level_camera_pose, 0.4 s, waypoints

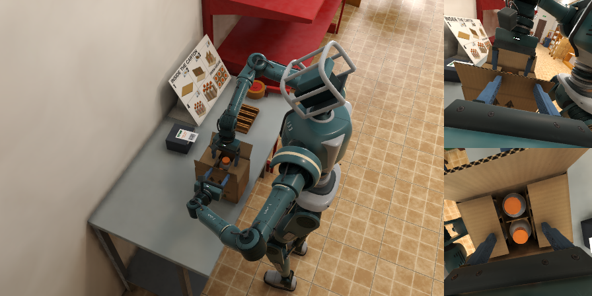R -3 1397 1063, -6 99 -13, -91 0 42, 95. L -28 1353 953, 41 21 89, 91 1 -42, 66. Base. Camera 2432, -1 78 63, 100 1 0
R499849516494599487409500542095 L493838488541521589591501458066 B500500500

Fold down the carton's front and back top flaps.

R499850516494599487409500542095 L494838491541522589591501458066
